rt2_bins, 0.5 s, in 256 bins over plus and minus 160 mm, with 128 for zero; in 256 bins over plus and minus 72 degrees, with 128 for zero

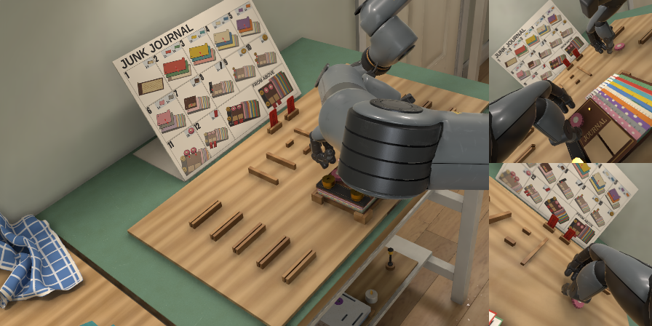R 580 -154 847, 1 0 -100, 98 -21 1, 14, tips 17 31 124, 25 62 124, 6 62 124, -13 40 67. L 501 78 879, 0 0 -100, -94 35 0, 40, tips 16 -18 124, 26 -75 125, 6 -75 125, -13 -40 67. Base. Camera 117 865 1581, 49 -63 -61, -84 -52 -14

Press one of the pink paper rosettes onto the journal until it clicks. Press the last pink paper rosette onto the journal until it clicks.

0 128 128 128 128 128 128 217 128 128 128 128 128 128 128 128 128 128 128 128 128 127 122 128 128 128 144 128 128 128 128 128 128 128 128 128 128 128 128 128 128 128
